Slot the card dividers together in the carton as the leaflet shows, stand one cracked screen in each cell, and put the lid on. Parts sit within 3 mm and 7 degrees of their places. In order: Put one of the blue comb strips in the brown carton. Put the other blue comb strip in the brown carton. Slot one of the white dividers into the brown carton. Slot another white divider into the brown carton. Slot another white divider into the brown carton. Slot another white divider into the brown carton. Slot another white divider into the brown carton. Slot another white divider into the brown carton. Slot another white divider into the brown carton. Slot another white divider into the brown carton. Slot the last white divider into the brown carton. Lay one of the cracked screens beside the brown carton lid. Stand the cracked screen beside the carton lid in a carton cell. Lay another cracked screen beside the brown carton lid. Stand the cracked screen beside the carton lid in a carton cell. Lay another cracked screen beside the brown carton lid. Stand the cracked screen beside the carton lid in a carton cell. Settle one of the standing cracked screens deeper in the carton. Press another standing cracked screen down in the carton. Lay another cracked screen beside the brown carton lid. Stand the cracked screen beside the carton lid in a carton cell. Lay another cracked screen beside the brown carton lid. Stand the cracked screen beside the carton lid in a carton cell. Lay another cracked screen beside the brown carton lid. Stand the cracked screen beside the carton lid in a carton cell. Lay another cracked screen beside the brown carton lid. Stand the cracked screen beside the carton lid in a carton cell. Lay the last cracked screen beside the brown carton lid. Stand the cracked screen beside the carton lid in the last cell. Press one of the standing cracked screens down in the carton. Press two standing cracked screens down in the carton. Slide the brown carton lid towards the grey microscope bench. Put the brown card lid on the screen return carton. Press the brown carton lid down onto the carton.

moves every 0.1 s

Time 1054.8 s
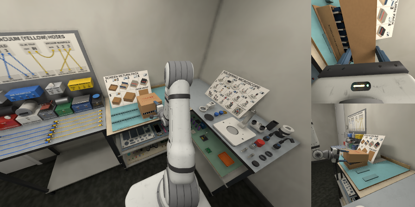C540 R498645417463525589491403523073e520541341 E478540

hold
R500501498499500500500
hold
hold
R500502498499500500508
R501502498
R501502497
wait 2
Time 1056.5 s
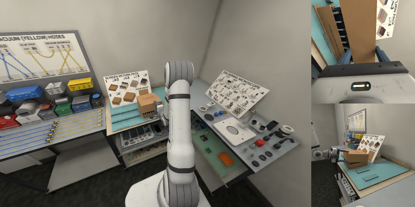C540 R498645417463525589491403524073e521541341 E478540

hold
hold
R500500499
R500500499498500499500
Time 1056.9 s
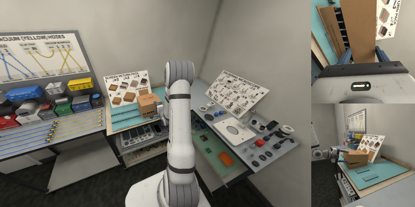C540 R498646417463528589490404526074e521540340 E478540

hold
hold
hold
R500501499
R500502499500500501500
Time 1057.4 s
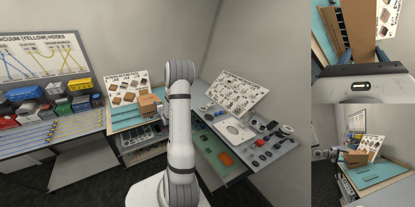C540 R498646417463529588489404527074e520540340 E478540

R501503499501500501500
R501503498502500501500
R501503498502500501500
R500504498502500501500
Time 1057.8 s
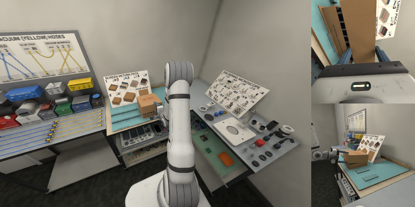C540 R498647416463527589490404525074e521542342 E478540

R501504499502500501500
R501505499502500501500
R501505499502500501500
R500504498502500501500
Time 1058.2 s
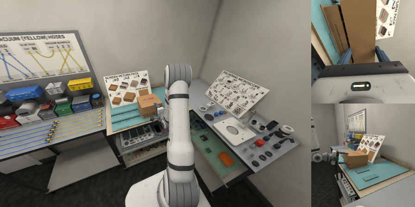C540 R498650416462523590492403522074e521545345 E478540

R500504498502500501500
R500504498502500501500
R501504499502500501500
R501503499
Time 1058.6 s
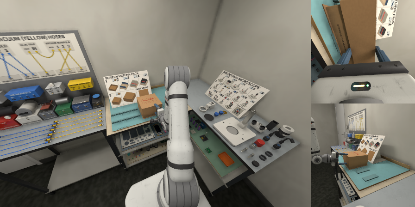C540 R498651415462520590493402518074e521548349 E478540

R501503499501500501500
R500502499
R500502499501500500500
R500502499501500500500
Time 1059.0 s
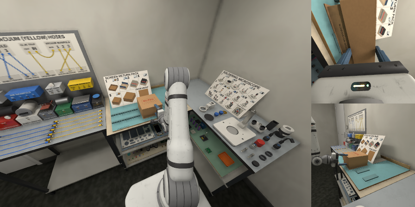C540 R498652415462518591494402517074e521550350 E478540

hold
hold
hold
R500501500501500501500
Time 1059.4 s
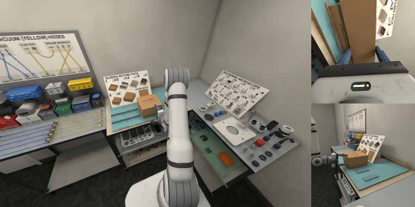C540 R499653415462518591494402516074e521551351 E478540

R500502500
R500503500
R501503499502500500500
R500504499
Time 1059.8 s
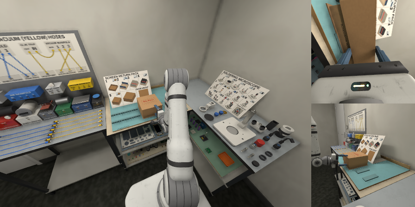C540 R499654415462516591495401515074e521552353 E478540

R500504500501501501500
R500503500
R500503500501500501500
R500505500
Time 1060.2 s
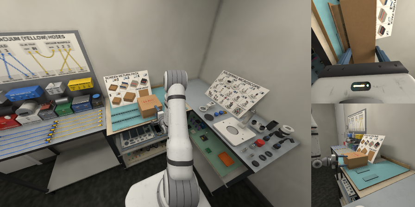C540 R499655415462514592496401514074e521555354 E478540

R500504500
R500502500
hold
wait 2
R500500500501500500514
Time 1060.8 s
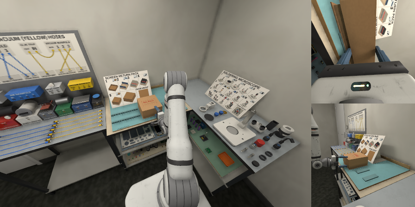C540 R499657415462514591496401514074e521556355 E478540

R500500500501500500505
R500500500500500500500
hold
hold
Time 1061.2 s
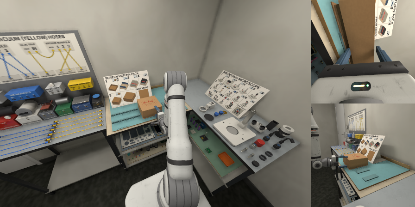C540 R499657415462514592496401513079e521556355 E478540

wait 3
R501499498
R501499496
R502499495
R502499495
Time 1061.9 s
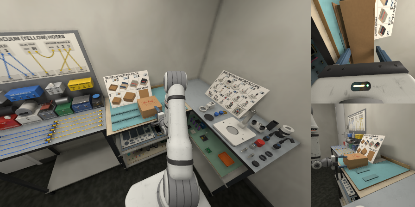C540 R499657414462514592496401513079e522556355 E478540

R502498495
R502498494
R503497493
R504497491
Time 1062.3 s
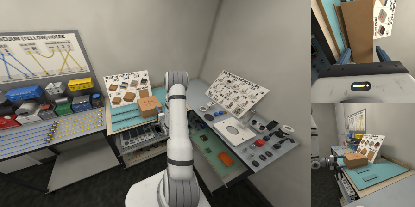C540 R500656412462514592496401513079e522555355 E478540

R503497492
R502498494
R501499497
R501500498
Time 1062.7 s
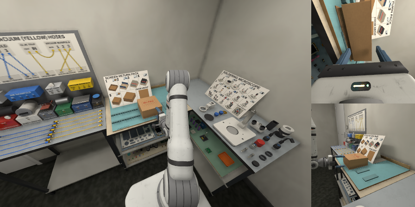C540 R501655409462514592496401513079e523554354 E478540

hold
hold
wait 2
R500498500499500499492
R500495500498500499500
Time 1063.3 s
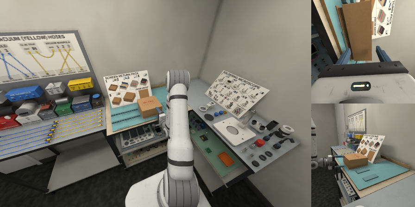C540 R501655409462514591495401514079e523554354 E478540

R499490499496500498500
R499486499494500498492
R498482499493500497500
R498479499491500496492
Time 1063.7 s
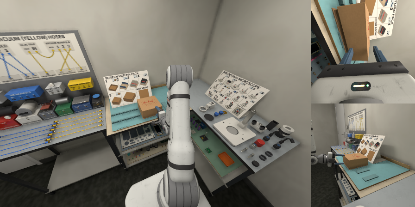C540 R501650408463522590492403521063e523545345 E478540

R497477499490500496500
R497477500490500496492
R494481504489500495500
R492485510489500495492
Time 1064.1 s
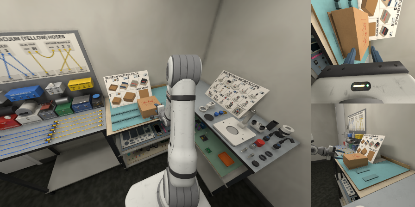C540 R500642409464535587487406533047e521532329 E478540

R488490516489500495500
R486496521489500496492
R484501524490500496500
R483504524491500496492
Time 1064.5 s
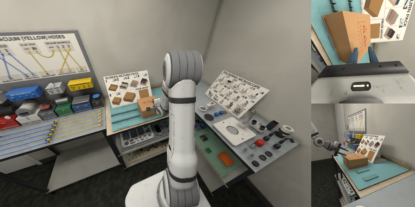C540 R494639417467552579481414548031e518529323 E478540

R484505522492500497500
R486504520493500497492
R490505515495500498500
R492506511496500499494
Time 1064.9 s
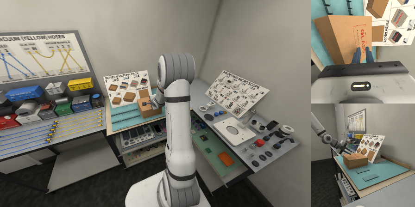C540 R488641425470561573477421556015e514531327 E478540

R495508506
R497510503499500499497
R499510501
R500509500
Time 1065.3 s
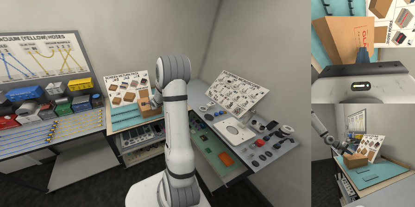C540 R486645427471563572477422558000e513534330 E478540

R500508499
R500506499
R500504499
R501503499
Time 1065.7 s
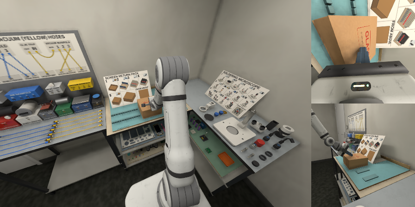C540 R486647427470562572477422558000e513535332 E478540

R501504499
R501505498
R501506498
R502507498
